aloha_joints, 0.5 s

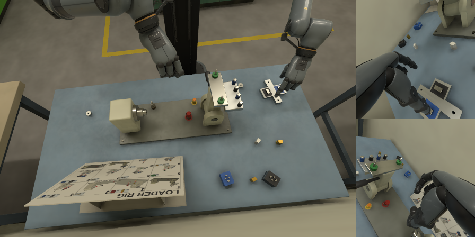R joints 46 60 -32 115 -118 76 -150, 518 -92 304, 0 1 -100, 91 41 0, 19, tips 17 22 108, 26 70 109, 6 44 75, -13 40 67. L joints -9 67 -12 113 61 -43 0, 496 374 95, 1 -1 -100, -91 41 -1, 61, tips 17 7 124, 28 -99 125, 6 -44 75, -13 -40 67. Torso joints 687. Base. Camera 881 -76 752, -40 -1 -92, 10 99 -5
[-0.160, 1.171, -0.214, 1.977, 1.065, -0.751, -0.008, 0.64, 0.017, 0.007, 0.124, 0.028, -0.099, 0.125, 0.006, -0.044, 0.075, -0.013, -0.040, 0.067, 0.805, 1.046, -0.564, 2.004, -2.059, 1.334, -2.626, 0.19, 0.017, 0.022, 0.108, 0.026, 0.070, 0.109, 0.006, 0.044, 0.075, -0.013, 0.040, 0.067, 0.687, 0.000, 0.000, 0.000]

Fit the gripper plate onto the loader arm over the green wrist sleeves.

[-0.248, 1.077, -0.233, 1.932, 0.886, -0.671, 0.088, 0.64, 0.017, 0.007, 0.124, 0.028, -0.098, 0.125, 0.006, -0.044, 0.075, -0.013, -0.040, 0.067, 0.687, 1.204, -0.451, 2.013, -1.950, 1.275, -2.707, 0.20, 0.018, 0.021, 0.108, 0.026, 0.071, 0.109, 0.006, 0.044, 0.075, -0.013, 0.040, 0.067, 0.683, 0.000, 0.000, 0.001]
